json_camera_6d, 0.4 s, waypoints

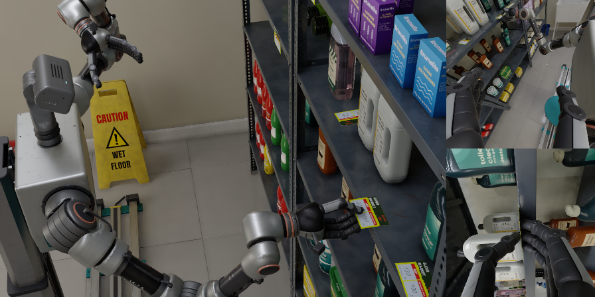R 313 154 1434, 98 -15 10, 6 80 60, 0, tips 0 -9 144, 23 8 147, 0 8 146, -23 8 147. L -308 -233 1789, 62 77 -16, -78 58 -21, 126, tips 0 74 145, 23 -72 147, 0 -72 147, -23 -72 147. Base. Camera 2306, -6 -80 -60
{"right": {"position": [0.313, 0.154, 1.434], "rotation": [0.169, 0.584, -0.794, 0.060, 0.798, 0.600], "gripper": 0.000, "thumb": [0.000, -0.009, 0.144], "index": [0.023, 0.008, 0.147], "middle": [0.000, 0.008, 0.146], "ring": [-0.023, 0.008, 0.147]}, "left": {"position": [-0.308, -0.233, 1.789], "rotation": [0.072, -0.256, -0.964, -0.783, 0.584, -0.214], "gripper": 0.126, "thumb": [0.000, 0.074, 0.145], "index": [0.023, -0.072, 0.147], "middle": [0.000, -0.072, 0.147], "ring": [-0.023, -0.072, 0.147]}, "base": [0.000, 0.000, 0.000]}

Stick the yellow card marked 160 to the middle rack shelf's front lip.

{"right": {"position": [0.290, 0.149, 1.439], "rotation": [0.164, 0.581, -0.797, 0.169, 0.779, 0.604], "gripper": 0.000, "thumb": [0.000, -0.006, 0.143], "index": [0.023, 0.008, 0.147], "middle": [0.000, 0.004, 0.145], "ring": [-0.023, 0.009, 0.147]}, "left": {"position": [-0.236, -0.201, 1.761], "rotation": [-0.018, -0.189, -0.982, -0.749, 0.653, -0.112], "gripper": 0.096, "thumb": [0.000, 0.059, 0.145], "index": [0.023, -0.052, 0.147], "middle": [0.000, -0.052, 0.147], "ring": [-0.023, -0.052, 0.147]}, "base": [0.000, 0.000, 0.000]}
